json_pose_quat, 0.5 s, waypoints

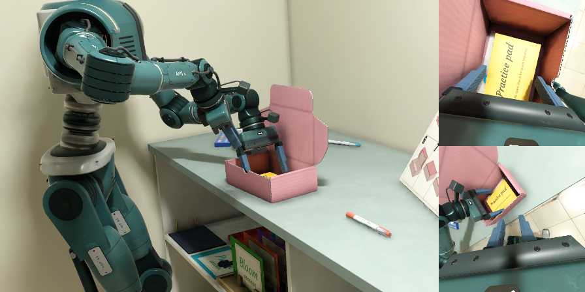R 380 -169 982, 37 41 -83, 9 -91 -41, 30. L 461 -12 840, 21 -35 -91, -86 -50 -1, 103. Base. Camera 377 -1607 1338, -2 97 -25, 100 0 -8
{"right": {"position": [0.380, -0.169, 0.982], "rotation": [0.215, -0.958, -0.004, -0.192], "gripper": 0.030}, "left": {"position": [0.461, -0.012, 0.840], "rotation": [0.101, 0.847, -0.489, 0.182], "gripper": 0.103}, "base": [0.000, 0.000, 0.000]}

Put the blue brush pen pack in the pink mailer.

{"left": {"position": [0.455, -0.006, 0.901], "rotation": [0.097, 0.856, -0.474, 0.184], "gripper": 0.076}}
